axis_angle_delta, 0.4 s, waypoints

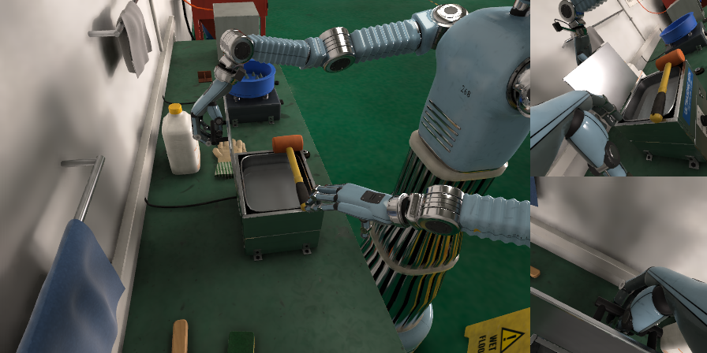R 706 -60 369, -39 23 -89, 91 0 -41, 0, tips 16 82 124, 24 90 126, 7 90 126, -11 91 121, -27 95 106. L 431 207 302, 8 -8 -99, -67 73 -11, 108, tips 16 -23 127, 25 -155 127, 7 -155 127, -12 -156 123, -28 -156 103. Camera 681 676 887, -11 -73 -67, -99 15 0

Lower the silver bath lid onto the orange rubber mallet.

right position: 0.0 0.0 0.0; thumb: 0.1 0.6 -0.4; index: -0.2 -0.5 -0.2; middle: 0.0 -0.2 -0.1; ring: 0.0 -0.2 0.0; little: -0.1 -0.2 0.0
left position: -0.1 0.8 0.1; rotation: 0.05 0.33 -0.94 1.6; thumb: 0.0 0.0 0.0; index: 0.0 0.1 0.0; middle: 0.0 0.0 0.0; ring: 0.0 0.0 0.0; little: 0.0 0.0 0.0
